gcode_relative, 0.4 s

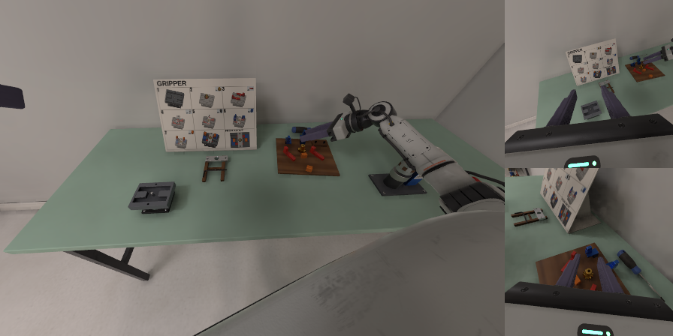R 585 -462 101, 66 40 -63, 52 -86 0, 43. L 456 190 439, 69 -43 -59, -53 -85 0, 60. Base. Head -23 48. Camera 143 -31 529, 62 -26 -74, -39 -92 0

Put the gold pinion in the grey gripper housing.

T1 G91 G1 X1.1 Y-0.4 Z-3.2
